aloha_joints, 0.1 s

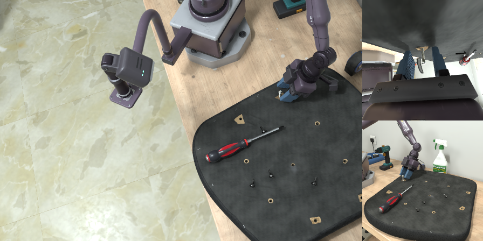R joints -16 58 -38 101 9 54 126, 323 -147 970, -46 -30 -83, 55 -83 -1, 38. Camera 595 -813 2228, -36 32 -88, 86 48 -18
[-0.279, 1.004, -0.660, 1.763, 0.159, 0.937, 2.192, 0.40]

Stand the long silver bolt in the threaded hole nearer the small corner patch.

[-0.284, 0.995, -0.664, 1.762, 0.156, 0.947, 2.193, 0.40]
